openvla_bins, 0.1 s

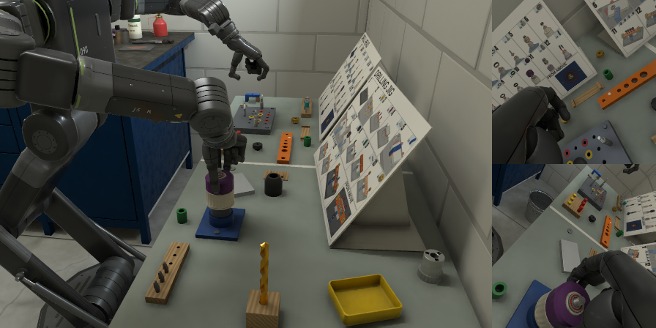R -56 29 852, 1 89 46, 17 -46 87, 51, tips 12 13 124, 24 78 126, 6 79 126, -10 43 56, -22 42 51. L 8 -259 1289, 1 89 45, -99 -5 12, 33, tips 15 -14 108, 16 -80 109, 6 -44 74, -10 -41 66, -22 -40 60. Base. Camera 1334, -1 -89 -46

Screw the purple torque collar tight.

129 128 128 128 132 128 97 128 128 128 128 128 128 128 128 128 128 128 128 128 128 128 128 128 128 128 128 128 87 128 128 128 128 128 128 128 128 128 128 128 128 128 128 128 128 128 128
